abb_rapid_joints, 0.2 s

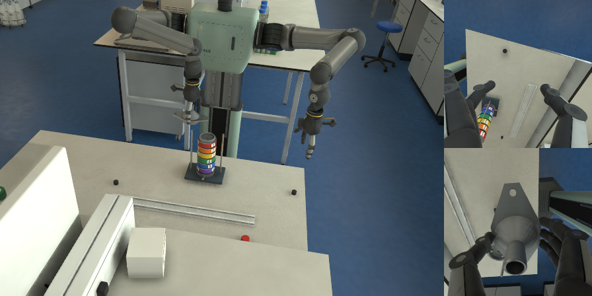R joints 109 20 -110 139 -69 3 26, 316 -78 285, 0 -1 -100, -100 0 0, 77, tips 0 -50 145, 23 43 147, 0 44 147, -23 44 147. L joints 122 65 -128 103 -79 11 -44, 484 427 312, -1 -1 -100, 98 19 -1, 79, tips 0 49 145, 23 -102 129, 0 -48 147, -23 -102 129. Torso joints 883. Base. Camera 1762 244 1162, -81 -10 -58, -17 98 7
T_ROB_R: MoveAbsJ [109.3,20.3,-109.5,139.1,-68.7,2.7,26.0], vmax, fine, tool0;
T_ROB_R: g_MoveTo 77.0;
T_ROB_R: Set_thumb [0.0,-50.5,145.4];
T_ROB_R: Set_index [23.0,43.5,146.8];
T_ROB_R: Set_middle [0.0,44.3,147.0];
T_ROB_R: Set_ring [-23.0,43.5,146.8];
T_ROB_L: MoveAbsJ [122.4,64.8,-128.3,103.4,-78.6,11.3,-44.0], vmax, fine, tool0;
T_ROB_L: g_MoveTo 79.3;
T_ROB_L: Set_thumb [0.0,49.2,145.0];
T_ROB_L: Set_index [23.0,-102.4,129.4];
T_ROB_L: Set_middle [0.0,-47.8,146.8];
T_ROB_L: Set_ring [-23.0,-102.4,129.4];
Set_torso [882.7];
Set_base [0.0,0.0,0.0];

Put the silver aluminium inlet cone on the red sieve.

T_ROB_R: MoveAbsJ [108.6,13.5,-107.1,137.0,-68.8,3.0,29.9], vmax, fine, tool0;
T_ROB_R: g_MoveTo 62.2;
T_ROB_R: Set_thumb [0.0,-26.3,143.4];
T_ROB_R: Set_index [23.0,30.6,145.7];
T_ROB_R: Set_middle [0.0,29.1,145.7];
T_ROB_R: Set_ring [-23.0,30.5,145.7];
T_ROB_L: MoveAbsJ [122.4,64.8,-128.2,103.5,-78.6,11.3,-43.8], vmax, fine, tool0;
T_ROB_L: g_MoveTo 80.1;
T_ROB_L: Set_thumb [0.0,49.6,145.0];
T_ROB_L: Set_index [23.0,-101.9,129.8];
T_ROB_L: Set_middle [0.0,-48.2,146.8];
T_ROB_L: Set_ring [-23.0,-101.6,129.5];
Set_base [0.1,0.1,0.0];
